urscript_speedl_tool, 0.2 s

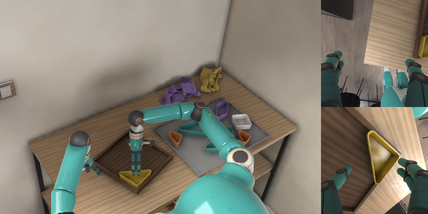R -14 1391 1207, 3 95 -30, 7 -30 -95, 98, tips 0 -59 146, 12 57 147, -12 57 147. L -211 1259 990, 0 100 0, 70 0 71, 126, tips 0 75 145, 12 -74 147, -12 -74 147. Base. Camera 1469, 5 65 76, 100 -7 0

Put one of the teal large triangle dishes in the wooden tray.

speedl(in_tool([0.022, 0.011, -0.094, 0.06, -0.11, 0.41]), a=5) # right
rq_move(0) # right
set_thumb([0.000, -0.020, 0.002]) # right
set_index([0.000, 0.038, 0.001]) # right
set_middle([0.000, 0.043, 0.001]) # right
speedl(in_tool([0.000, 0.000, 0.000, 0.00, 0.00, 0.00]), a=5) # left
rq_move(0) # left
set_thumb([0.000, 0.000, 0.000]) # left
set_index([0.000, 0.000, 0.000]) # left
set_middle([0.000, 0.000, 0.000]) # left
set_base([0.000, 0.000, 0.00])
